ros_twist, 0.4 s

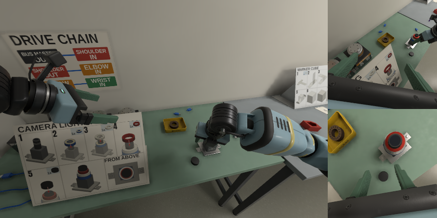R 489 -193 117, 33 -3 -94, -32 -94 -9, 56. L 456 168 336, 59 -51 -63, -73 -67 -14, 110. Base. Camera 162 -3 548, 80 -3 -60, -4 -100 0

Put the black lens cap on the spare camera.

right_twist: {linear: {x: -0.040, y: 0.049, z: -0.065}, angular: {x: -0.13, y: -0.28, z: 0.62}}
right_gripper: {position: 0.056}
left_twist: {linear: {x: 0.000, y: 0.000, z: 0.000}, angular: {x: 0.00, y: 0.00, z: 0.00}}
left_gripper: {position: 0.110}
cmd_vel: {linear: {x: 0.000, y: 0.000}, angular: {z: 0.000}}
